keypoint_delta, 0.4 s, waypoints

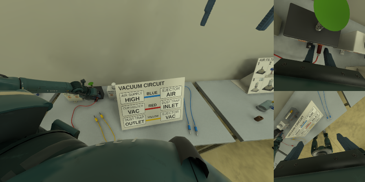R 234 41 278, 0 100 0, 92 0 -40, 110. L -313 544 467, 15 88 44, 98 -20 7, 30. Base. Head 24 46. Camera 603, 0 72 70, 100 0 0

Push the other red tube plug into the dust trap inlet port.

R500500500 L479458457516501481516499499 B500500500 E500499
